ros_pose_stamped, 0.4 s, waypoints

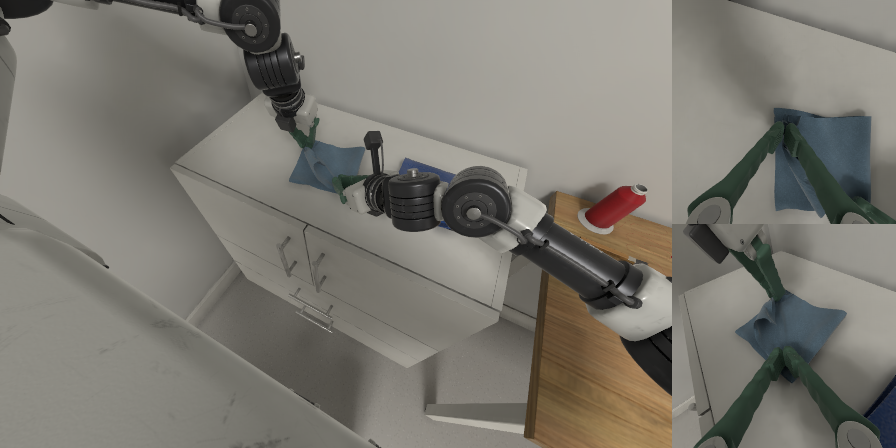R 600 224 820, 40 70 -58, 87 -50 0, 0. L 678 363 829, 37 6 -93, 12 -99 -2, 2. Camera 222 33 1276, 50 26 -83, 47 -88 0
right_pose: {position: {x: 0.6000, y: 0.2235, z: 0.8200}, orientation: {x: -0.771, y: -0.444, z: -0.394, w: 0.229}}
right_gripper: {position: 0.0000}
left_pose: {position: {x: 0.6783, y: 0.3627, z: 0.8293}, orientation: {x: -0.980, y: -0.060, z: -0.190, w: 0.021}}
left_gripper: {position: 0.0021}

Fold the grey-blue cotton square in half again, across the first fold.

right_pose: {position: {x: 0.6000, y: 0.2233, z: 0.8180}, orientation: {x: -0.772, y: -0.445, z: -0.393, w: 0.228}}
right_gripper: {position: 0.0005}
left_pose: {position: {x: 0.6824, y: 0.3606, z: 0.8248}, orientation: {x: -0.980, y: -0.047, z: -0.190, w: 0.018}}
left_gripper: {position: 0.0049}
